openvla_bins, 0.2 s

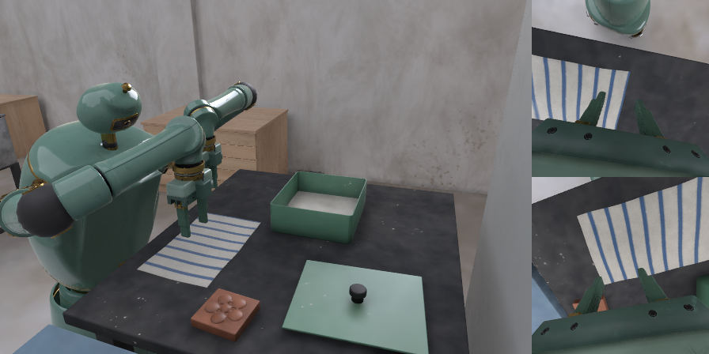R -163 109 896, 2 93 38, 42 -35 84, 60. L -166 32 1124, 4 92 38, 41 -36 84, 51. Base. Camera 546, -3 -92 -38

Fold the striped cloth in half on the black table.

149 124 147 128 126 127 130 122 135 130 128 127 128 112 128 128 128
